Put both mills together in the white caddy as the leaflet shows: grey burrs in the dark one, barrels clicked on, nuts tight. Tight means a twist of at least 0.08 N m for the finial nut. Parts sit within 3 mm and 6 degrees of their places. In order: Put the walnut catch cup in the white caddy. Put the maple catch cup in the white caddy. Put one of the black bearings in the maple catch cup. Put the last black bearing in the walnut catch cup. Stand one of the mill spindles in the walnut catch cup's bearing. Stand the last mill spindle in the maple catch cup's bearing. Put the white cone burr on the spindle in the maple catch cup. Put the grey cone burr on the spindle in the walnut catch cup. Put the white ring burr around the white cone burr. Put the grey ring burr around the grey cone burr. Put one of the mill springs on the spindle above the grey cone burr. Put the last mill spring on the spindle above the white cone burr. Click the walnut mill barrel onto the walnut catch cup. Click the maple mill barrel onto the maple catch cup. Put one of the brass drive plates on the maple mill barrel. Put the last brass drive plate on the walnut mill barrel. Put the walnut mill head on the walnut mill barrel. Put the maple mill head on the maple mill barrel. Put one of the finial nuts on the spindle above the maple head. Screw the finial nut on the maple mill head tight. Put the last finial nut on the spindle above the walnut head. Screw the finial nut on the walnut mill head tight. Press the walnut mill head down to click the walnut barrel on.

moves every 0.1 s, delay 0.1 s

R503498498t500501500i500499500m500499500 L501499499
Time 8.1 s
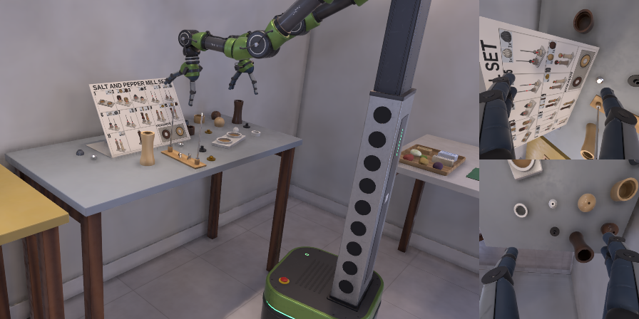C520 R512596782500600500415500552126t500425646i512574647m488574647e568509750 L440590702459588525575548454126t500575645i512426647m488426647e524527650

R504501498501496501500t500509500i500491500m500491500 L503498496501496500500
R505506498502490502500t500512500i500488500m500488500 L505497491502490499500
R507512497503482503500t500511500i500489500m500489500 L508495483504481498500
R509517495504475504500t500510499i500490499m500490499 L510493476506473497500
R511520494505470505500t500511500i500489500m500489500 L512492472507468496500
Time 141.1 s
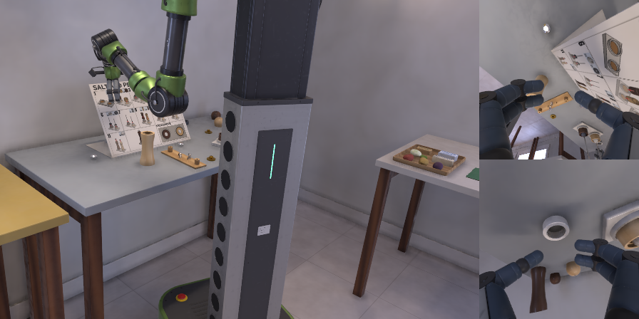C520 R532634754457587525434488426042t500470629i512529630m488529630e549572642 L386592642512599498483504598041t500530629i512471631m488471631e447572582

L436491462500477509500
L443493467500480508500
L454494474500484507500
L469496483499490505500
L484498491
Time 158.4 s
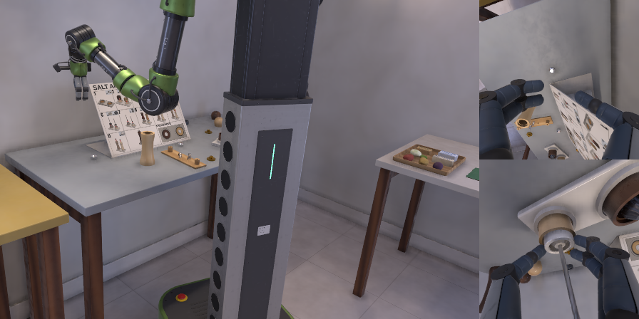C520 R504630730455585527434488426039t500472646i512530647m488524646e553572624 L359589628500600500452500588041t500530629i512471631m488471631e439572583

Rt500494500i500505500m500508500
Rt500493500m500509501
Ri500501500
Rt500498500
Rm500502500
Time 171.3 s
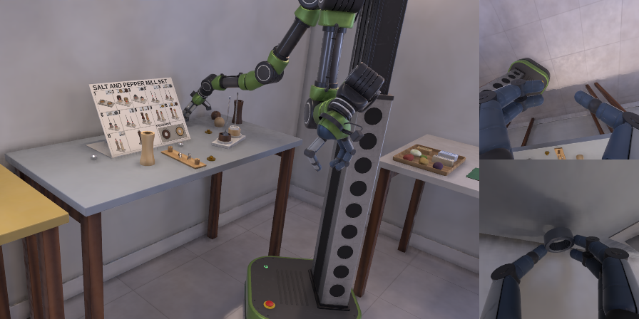C520 R439636777442581492497488401036t500474645i512530647m488522645e538562716 L561589497500600500413500451041t500530629i512471631m488471631e572573582

R501495500t500514496i500482496m500495499
R501494499t500513496i500484496
R501493499t500511497i500485496m500500501
R501494499t500509498i500486497m500502501
R501495500t500507498i500486497m500503501
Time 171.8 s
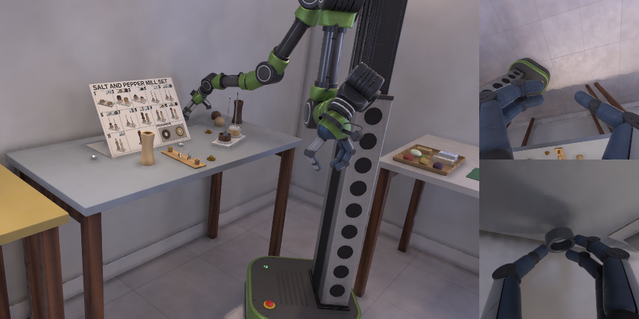C520 R439634777442581492497488401032t500475645i512531647m488517644e538562716 L561589497500600500413500451041t500530629i512471631m488471631e572573582

Ri500487497m500503500
Rt500506498i500488497
Rm500502500
Rt500508498i500485496m500501500
R501497499t500511497i500483496m500498500
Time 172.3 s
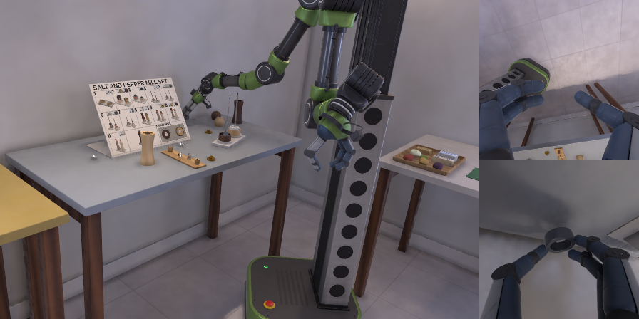C520 R439634777442581492497488401034t500474645i512530647m488520645e538562716 L561589497500600500413500451041t500530629i512471631m488471631e572573582

R502488498t500512497i500483496m500497500
R505477494
R514464482500502500500
R524456469t500510497i500485496
R533453457499503500500t500509498i500486497m500501500
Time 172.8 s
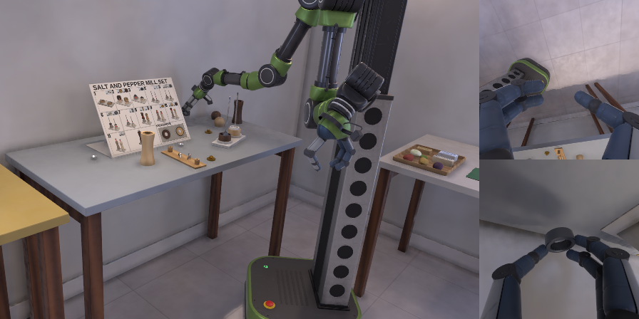C520 R441626774442581492496488401032t500475645i512530647m488518645e541564713 L561589497500600500413500451041t500530629i512471631m488471631e572573582

R536452451499503500500t500508498i500487497m500502500
R538452448499504500500t500507498
R538453447500504500500m500502500
R539454447500504500500i500485496
R540455448499504500500t500509498m500499500
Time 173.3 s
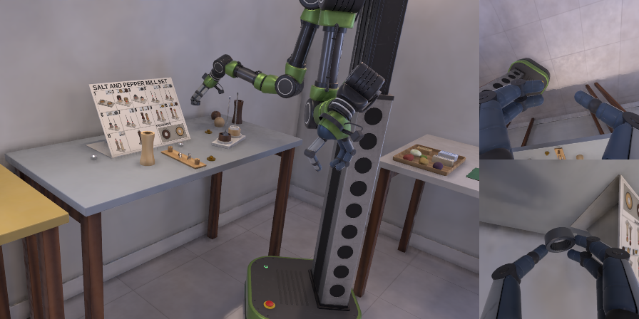C520 R456607754442581496491488401034t500474645i512530647m488520645e559571698 L562589497500600500413500451041t500530629i512471631m488471631e572573582

R542456448499504500500t500510498i500484496
R543457447499504499500t500511497i500484496
R545459446499505499500m500499500
R546463445499506499500t500510497i500486497
R549468445499506499500
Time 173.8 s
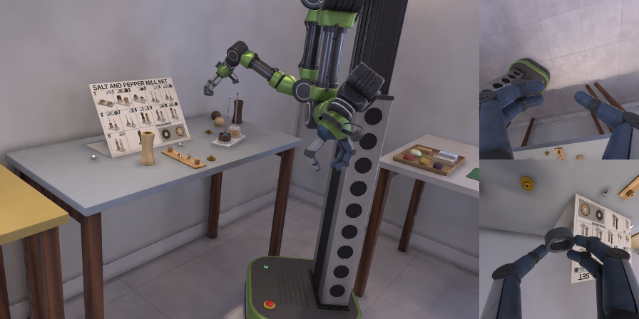C520 R472589732442581499484488402033t500475645i512530647m488519645e576573689 L562589497500600500413500451041t500530629i512471631m488471631e572573582

R550474446499507499500t500508498i500487497m500501500
R549479449499508499500
R546486453498509499500t500507498m500502500
R538501462498511499500i500486496
R529518472497512499500
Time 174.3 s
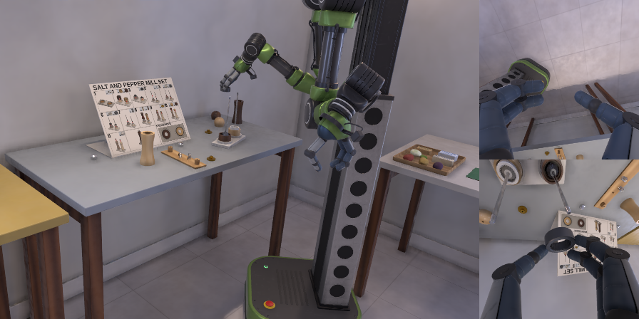C520 R492580710443582505472487405034t500475645i512530647m488520645e594570689 L562589497500600500413500451041t500530629i512471631m488471631e572573582

R516537484498509499500t500509498i500484496m500499500
R506551493t500511497m500498499
R500559498t500512497i500483496m500497499
R499561500
R498560501
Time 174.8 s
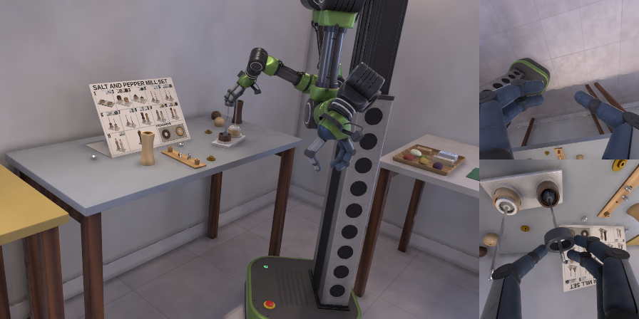C520 R496597705444582509463485408033t500474645i512530647m488518644e604567695 L562589497500600500413500451041t500530629i512471631m488471631e572573582

R497558502t500511497i500484496
R495553503i500485497m500501501
R494546503t500510498i500486497
R495537502t500509498
R498529501t500508498i500486497m500501500
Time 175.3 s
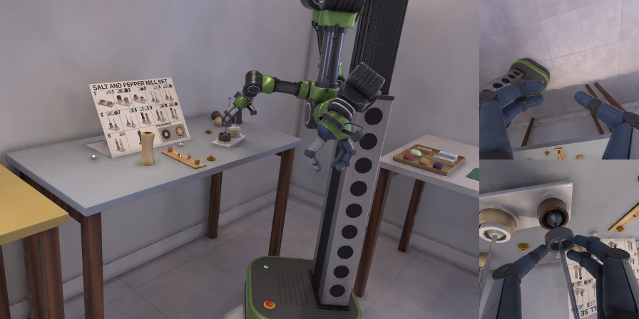C520 R494620705444582509463485408033t500475645i512530647m488519645e605567694 L562589497500600500413500451041t500530629i512471631m488471631e572573582

R500518501t500507498i500487497m500501500
Rm500502500
Rt500506498i500488497
Ri500486497
Rt500508498i500485496
Rt500510498m500498500
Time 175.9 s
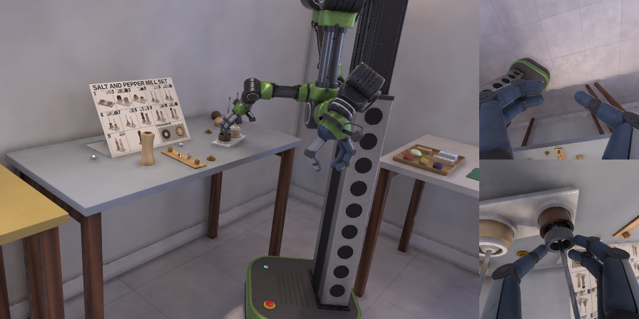C520 R494626706444582509463485408034t500474645i512530647m488521645e604568694 L562589497500600500413500451041t500530629i512471631m488471631e572573582

Rt500511497i500484496
Rm500497499
R500500501
Rt500510498i500486497m500499500
Rt500509498m500501501
Ri500487497
Rt500508498m500502500
Rt500507498i500488497m500502500
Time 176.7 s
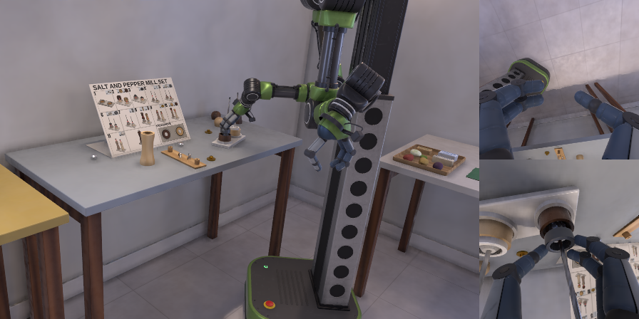C520 R494626706444583509463485408033t500474645i512530647m488519645e604568694 L562589497500600500413500451041t500530629i512471631m488471631e572573582

hold
R500501500t500506498
R500503500t500508498i500486497
R500505500t500509498i500485497m500499500
R501507501t500511497i500485496m500498499
R501507501
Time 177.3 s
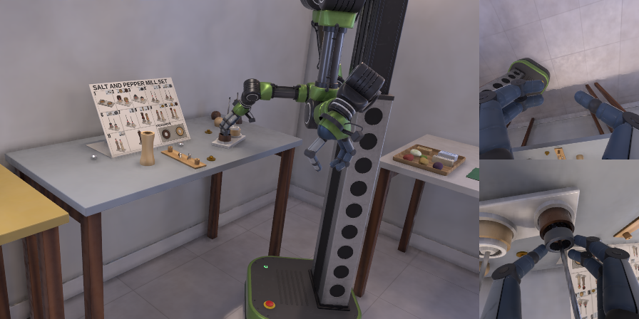C520 R494627706444583509463485408034t500474645i512530647m488520645e604568694 L562589497500600500413500451041t500530629i512471631m488471631e572573582

R501507501t500510497m500499500
R501506500
hold
hold
hold
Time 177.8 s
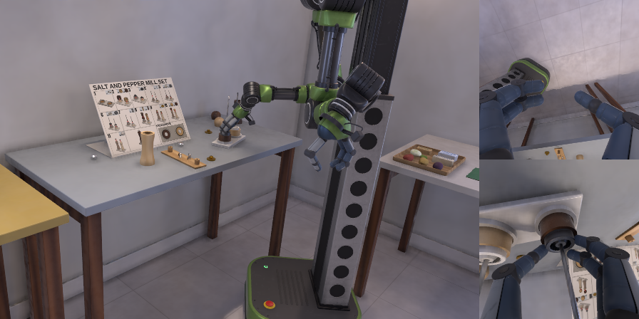C520 R494630706444583509463485408033t500474645i512530647m488519645e603568693 L562589497500600500413500451041t500530629i512471631m488471631e572573582

hold
hold
Rt500509498i500486497
hold
hold
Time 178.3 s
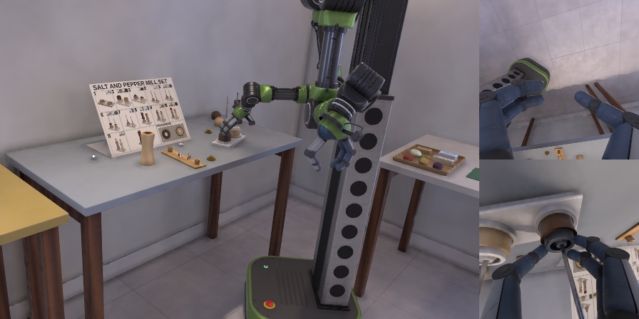C520 R494630706444583509463485408033t500474645i512530647m488519645e603568694 L562589497500600500413500451041t500530629i512471631m488471631e572573582

hold
hold
Rt500508498m500501500
hold
Rt500507498i500487497
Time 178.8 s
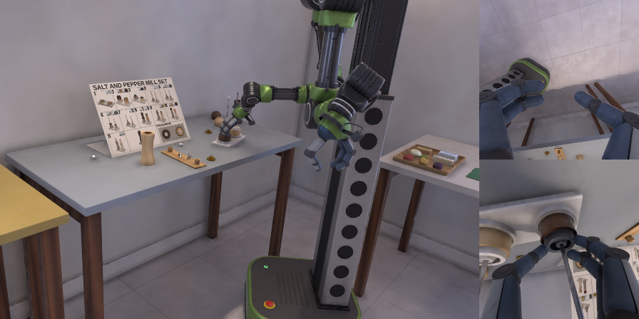C520 R494630706444583509463485408033t500474645i512530647m488519645e603568694 L562589497500600500413500451041t500530629i512471631m488471631e572573582

R500500501t500504499i500494499
Rt500499500i500501500m500499500
Rt500499500i500502500m500501500
Rt500497500i500503500m500503500
Rt500496500i500503500m500505500
